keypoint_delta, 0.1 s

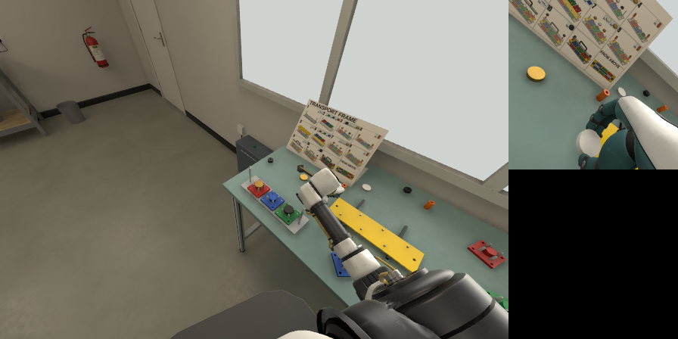R 288 655 485, 0 100 0, 72 0 69, 33, tips 15 22 124, 23 70 125, 6 71 125, -10 43 56, -22 42 51. Base. Head -22 45. Camera 1558, 0 71 71, 100 0 0

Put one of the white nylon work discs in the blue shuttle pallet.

R435500511511499511490499489t501517496i499492498m500492497r499500500l501500500 B500500500
